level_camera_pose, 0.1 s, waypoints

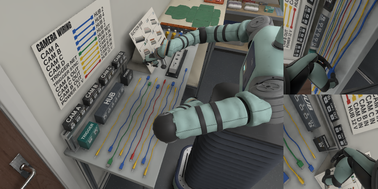R 57 693 903, 12 93 34, -94 0 34, 13, tips 14 21 90, 14 57 91, 5 36 63. L 119 812 529, -12 94 -33, 94 0 -35, 5, tips 15 -27 90, 15 -51 91, 5 -38 53. Base. Camera 829, 0 72 70, 100 0 0
R514673476512593534406500534013t500500500i500500500m500500500 L530703382488594467594500465005t500500500i500500500m500500500 B500500500

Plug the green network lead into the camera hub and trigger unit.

R514677475512593534406500534013i500499500m500499500 L528703376487593467594500465000t502485493i503514492
